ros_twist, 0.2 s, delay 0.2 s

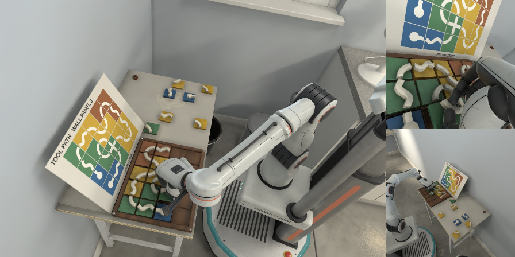R 463 352 42, 5 -3 -100, 83 -55 6, 0, tips 25 52 154, 26 80 156, 9 64 89, -15 60 80, -31 59 72. Base. Camera 312 756 930, 14 -62 -77, -93 -35 11

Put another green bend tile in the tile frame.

twist: {linear: {x: -0.001, y: 0.001, z: -0.045}, angular: {x: 0.04, y: 0.03, z: -0.04}}
gripper: {position: 0.000}
thumb: {thumb_x: 0.000, thumb_y: 0.000, thumb_z: 0.000}
index: {index_x: 0.000, index_y: 0.000, index_z: 0.000}
middle: {middle_x: 0.000, middle_y: 0.000, middle_z: 0.000}
ring: {ring_x: 0.000, ring_y: 0.000, ring_z: 0.000}
little: {little_x: 0.000, little_y: 0.000, little_z: 0.000}
cmd_vel: {linear: {x: 0.000, y: 0.000}, angular: {z: 0.00}}
